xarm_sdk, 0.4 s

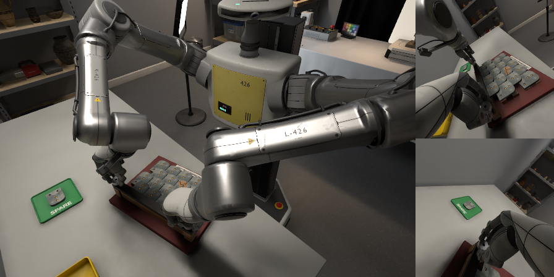R 603 -81 83, -1 -1 -100, 13 -99 1, 17, tips 16 34 134, 26 68 135, 7 66 135, -11 47 60. L 576 172 83, -1 1 -100, -13 99 1, 18, tips 16 -34 134, 26 -67 135, 7 -69 136, -11 -47 60. Base. Camera 771 408 589, -58 -50 -64, -63 78 -4
right.set_servo_cartesian([603.1, -81.4, 83.0, 179.7, 0.5, 7.6])
right.set_gripper_position(141)
right.move_thumb(15.9, 34.0, 133.7)
right.move_index(25.9, 68.3, 135.3)
right.move_middle(6.6, 66.5, 135.4)
right.move_ring(-11.0, 46.8, 60.2)
left.set_servo_cartesian([576.3, 171.6, 83.2, 179.6, -0.8, -172.3])
left.set_gripper_position(144)
left.move_thumb(15.9, -34.1, 133.8)
left.move_index(25.5, -67.1, 135.4)
left.move_middle(7.4, -68.6, 135.7)
left.move_ring(-10.8, -46.9, 60.3)
base.move(0.0, 0.0, 0.0)

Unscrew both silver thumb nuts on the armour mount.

right.set_servo_cartesian([601.6, -81.2, 82.9, 180.2, 0.3, 35.1])
right.set_gripper_position(19)
right.move_thumb(14.9, 44.3, 130.7)
right.move_index(24.8, 61.9, 133.5)
right.move_middle(6.5, 60.9, 133.3)
right.move_ring(-11.0, 46.9, 60.2)
left.set_servo_cartesian([576.5, 171.6, 82.6, 179.2, 0.0, -144.6])
left.set_gripper_position(22)
left.move_thumb(14.8, -44.9, 131.1)
left.move_index(24.5, -62.0, 134.0)
left.move_middle(6.8, -60.2, 132.7)
left.move_ring(-10.8, -47.0, 60.2)
base.move(0.0, 0.1, 0.0)
